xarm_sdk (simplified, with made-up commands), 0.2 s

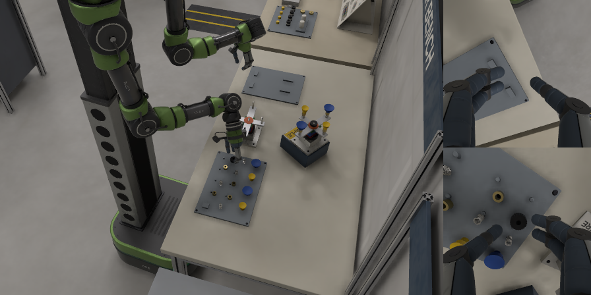R 380 13 51, 0 0 -100, -63 78 0, 41, tips 0 -30 145, 12 28 146, -12 28 146. L 246 488 120, 0 0 -100, -89 46 0, 36, tips 0 27 145, 12 -26 147, -12 -26 146. Base. Camera 709 -1020 1374, -22 61 -76, 94 35 1
right.set_servo_cartesian([379.5, 13.3, 50.7, -180.0, -0.2, -141.1])
right.set_gripper_position(274)
right.move_thumb(0.0, -29.6, 145.3)
right.move_index(11.5, 28.1, 146.1)
right.move_middle(-11.5, 28.2, 146.3)
left.set_servo_cartesian([245.9, 488.5, 120.0, 179.7, 0.1, -117.6])
left.set_gripper_position(243)
left.move_thumb(0.0, 27.3, 145.3)
left.move_index(11.5, -25.8, 146.8)
left.move_middle(-11.5, -26.0, 146.4)
base.move(0.0, 0.0, 0.0)

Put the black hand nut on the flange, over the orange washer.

right.set_servo_cartesian([379.2, 13.0, 36.5, -180.0, -0.2, -141.1])
right.set_gripper_position(276)
right.move_thumb(0.0, -29.7, 145.2)
right.move_index(11.5, 28.7, 146.1)
right.move_middle(-11.5, 28.8, 146.3)
left.set_servo_cartesian([245.7, 488.5, 120.1, 179.7, 0.1, -117.7])
left.set_gripper_position(241)
left.move_thumb(0.0, 27.2, 145.3)
left.move_index(11.5, -25.9, 146.7)
left.move_middle(-11.5, -26.1, 146.4)
base.move(0.1, -0.1, 0.0)
